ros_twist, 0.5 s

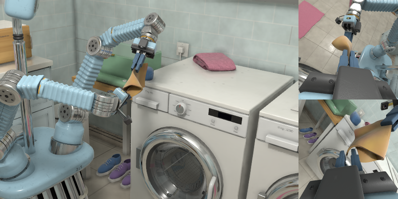R 457 135 19, -32 91 -26, 42 39 82, 18. L 450 205 129, 12 -71 -69, -92 -34 18, 7. Camera 1328 -876 545, -56 75 -37, 80 61 3

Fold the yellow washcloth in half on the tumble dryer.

right_twist: {linear: {x: 0.015, y: -0.066, z: 0.023}, angular: {x: -0.49, y: 0.95, z: -0.33}}
right_gripper: {position: 0.028}
left_twist: {linear: {x: 0.000, y: -0.001, z: 0.000}, angular: {x: 0.00, y: 0.00, z: 0.00}}
left_gripper: {position: 0.000}
